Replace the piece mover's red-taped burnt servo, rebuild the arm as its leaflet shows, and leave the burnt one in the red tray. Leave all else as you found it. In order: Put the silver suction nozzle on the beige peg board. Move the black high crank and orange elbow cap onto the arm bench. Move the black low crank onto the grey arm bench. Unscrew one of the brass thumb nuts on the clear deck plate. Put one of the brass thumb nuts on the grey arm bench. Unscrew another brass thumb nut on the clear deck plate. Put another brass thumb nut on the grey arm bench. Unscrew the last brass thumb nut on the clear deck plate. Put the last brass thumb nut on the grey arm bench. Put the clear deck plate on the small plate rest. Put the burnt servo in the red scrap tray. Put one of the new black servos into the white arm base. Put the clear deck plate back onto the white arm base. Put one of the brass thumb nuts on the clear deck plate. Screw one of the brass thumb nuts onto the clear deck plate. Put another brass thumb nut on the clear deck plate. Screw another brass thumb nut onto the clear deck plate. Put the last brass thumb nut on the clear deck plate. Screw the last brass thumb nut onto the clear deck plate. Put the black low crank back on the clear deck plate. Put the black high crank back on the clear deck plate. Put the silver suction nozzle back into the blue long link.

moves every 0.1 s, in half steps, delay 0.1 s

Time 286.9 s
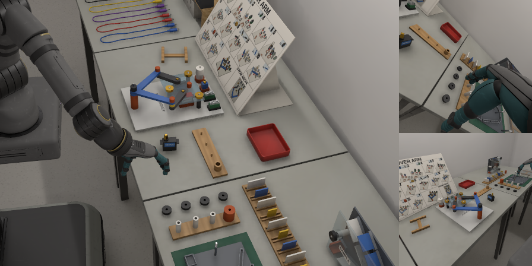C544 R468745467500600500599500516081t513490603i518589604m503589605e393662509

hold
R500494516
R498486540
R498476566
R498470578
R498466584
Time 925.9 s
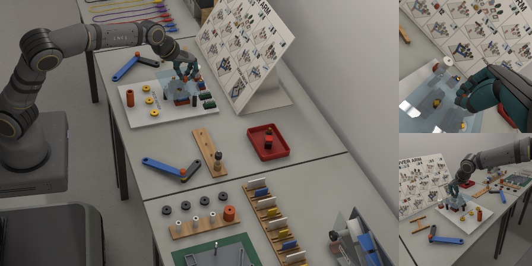C544 R491761578500600500595500532004t513530604i518542604m506550605e403700525

R500502498
R502502498
R502502498502502500500
R502502500500504502500
R504502500500506502500
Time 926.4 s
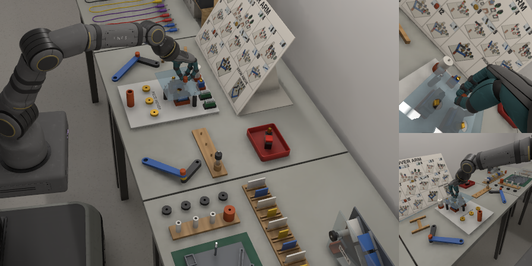C544 R491761578501600500595499532004t513530604i518542604m506549605e403700525

R504500500
R504500500500504500500t502520492i499496499
hold
hold
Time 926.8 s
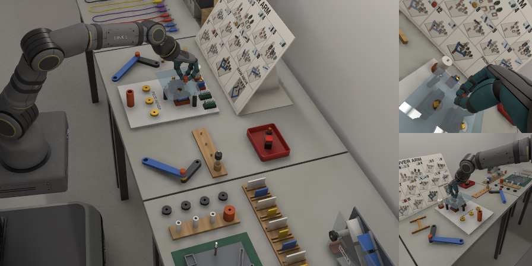C544 R492761578500600500596500529003t514530604i518542604m506549605e403701525

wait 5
R500500498500502500500
R500500500500504500500
R500500500500506500500
R500500500500508500500
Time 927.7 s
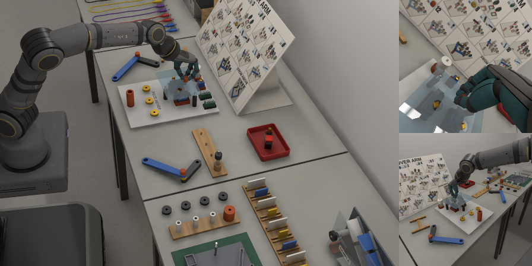C544 R492761578500600500596500528003t515530604i518541605m506549605e403700526

R500500502502508500500
R500500502502508500500
R500500502500508500500
R500500500500508500500
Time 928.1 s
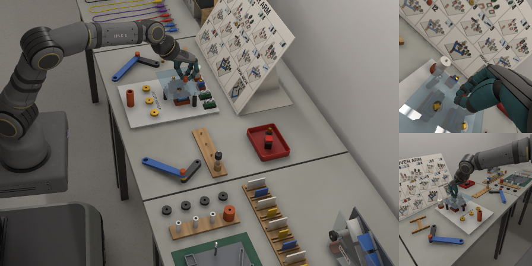C544 R492761579500600501597500524002t515530604i518541604m506549605e403700526

R500498500500508500500
R500498500500508500500
R500500500500508500500
R502500500500508500500i499497499m498484492
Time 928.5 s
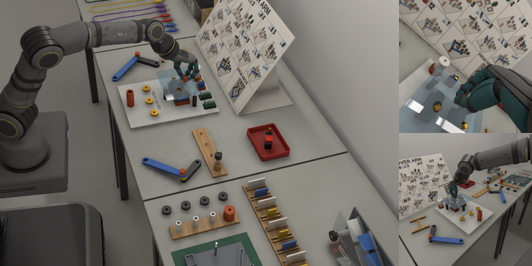C544 R492761579500600500598500520002t515530604i518541604m506549605e402700527

R502502500500508500500
R502502498500508500500
R500502498i499488494m501494498
hold
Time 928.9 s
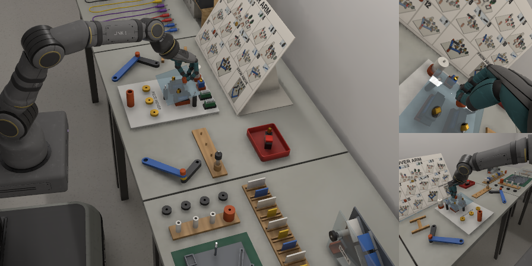C544 R492761579500600500599500516000t516537602i517543605m502544603e403700528

Rt499512495
R498502496500502500500m501494498
hold
R498500496t499513494
Ri499486494m500493497
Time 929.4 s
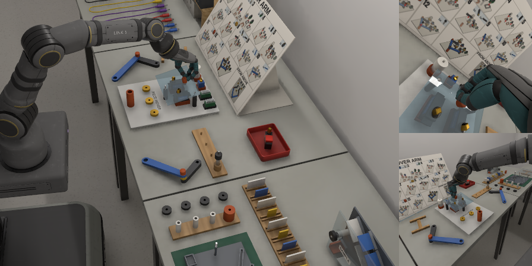C544 R492761579501600501599499514000t516537602i517543605m504545605e403700528

hold
hold
R500498498
Ri494489495
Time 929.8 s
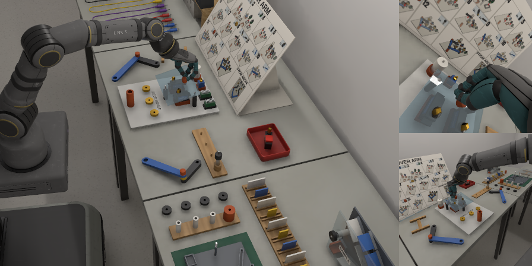C544 R492761579501600501599499514000t516537602i522541605m503545605e403700528

hold
Rt500514494i494489495m501492497
Ri495488494
Rt500508497i496492496m500497498
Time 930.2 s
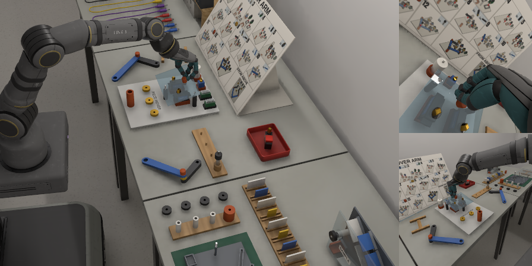C544 R492761579501600500599499514000t515537602i521541605m504544605e403700528

Rt499493501i498504500m499508500
Rt499480502i500518500m499517500
Rt499478502i501519500
R500502496t498479502i499517500m500514500
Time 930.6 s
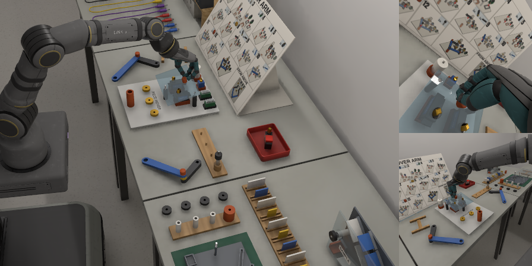C544 R492761579501600500599499514010t515530603i519550606m503554605e403700528

Rm500507500
Rt499496500
hold
Rt500501500
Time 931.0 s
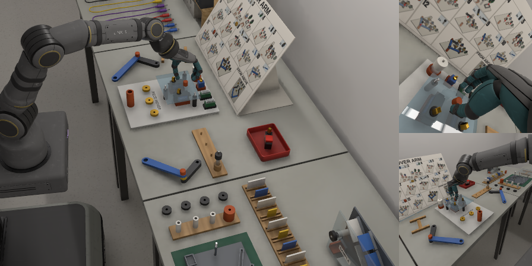C544 R492761579501600500599499514036t513514604i518563605m503563605e403700528

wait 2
R498490498500494500500t500499500i500502500m500501500
R496482496500490500500
R492474494500484500500
R490470496500482500500
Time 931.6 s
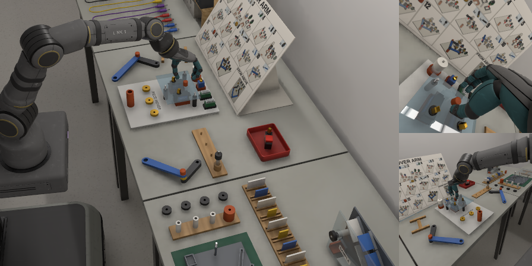C544 R491759579500600500598499518038t513514604i518565605m503564605e402700528

R486476496500474500500
R480484500500466500500
R476494500500460500500
R474498502500456500500
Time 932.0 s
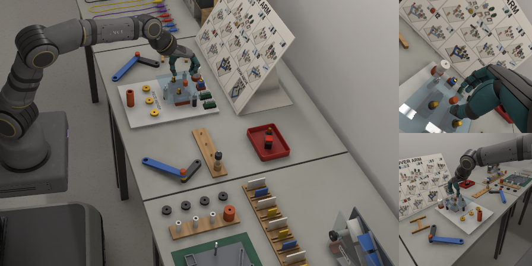C544 R489757579501600500595499531038t513514604i518565605m503564605e400699526

R474498502500456500500
R474498502500456502500
R476498502500456502500
R476498502500454502500
